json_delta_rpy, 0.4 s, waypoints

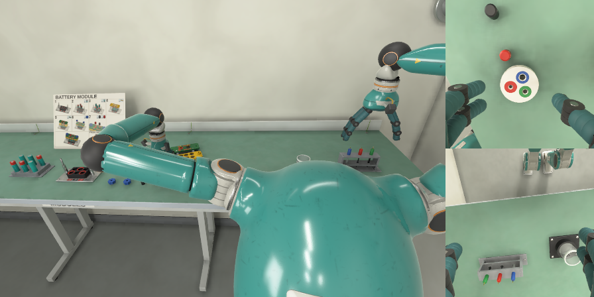R 316 -195 271, 0 0 -100, 0 100 0, 126, tips 0 -75 146, 12 74 147, -12 74 147. L 351 533 72, 0 0 -100, 97 -26 0, 74, tips 0 45 145, 12 -46 147, -12 -46 147. Camera -411 143 645, 84 16 -51, 15 -99 -5

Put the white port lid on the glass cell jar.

{"left": {"position": {"x": 0.1, "y": -2.0, "z": -46.1}, "grip": 0.57, "thumb": {"thumb_x": 0.0, "thumb_y": 0.2, "thumb_z": 0.0}, "index": {"index_x": 0.0, "index_y": 2.5, "index_z": 0.0}, "middle": {"middle_x": 0.0, "middle_y": 0.7, "middle_z": 0.0}}}
